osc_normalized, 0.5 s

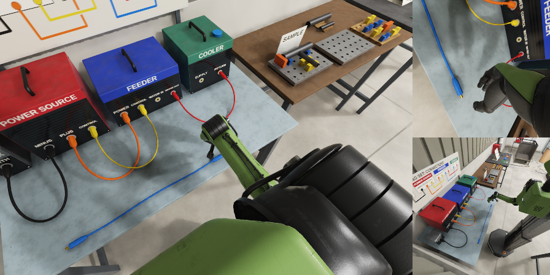R 424 -305 99, -19 -52 -83, 87 30 -39, 36, tips 15 22 124, 24 73 125, 6 72 125, -10 40 66. Base. Head -33 58. Camera 108 -38 800, 44 -29 -85, -55 -84 0

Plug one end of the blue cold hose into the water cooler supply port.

[-0.064, 0.062, -0.124, 0.224, -0.385, -0.306, 0.31, 0.000, 0.010, 0.000, 0.000, -0.014, 0.000, 0.000, -0.008, 0.006, 0.000, 0.000, 0.000, 0.000, 0.000, 0.000, 0.000, 0.000]
